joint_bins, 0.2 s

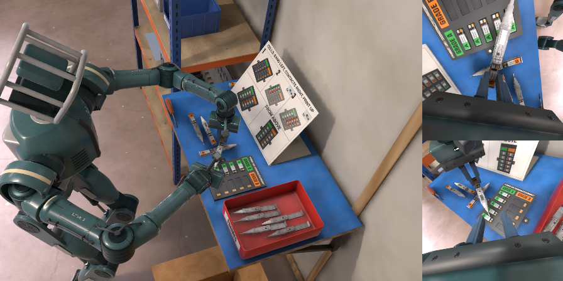R joints 92 22 -98 84 -70 36 -23, 544 79 133, 19 73 -66, 97 -26 0, 35. L joints 71 38 -59 80 71 -105 -58, 544 259 93, 1 0 -100, -100 4 -1, 15. Torso joints 372. Base. Camera 614 -767 1378, -7 61 -79, 98 18 6

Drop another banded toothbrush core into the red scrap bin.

128 127 128 127 128 128 127 82 136 106 123 114 125 126 117 1 128 128 128 128
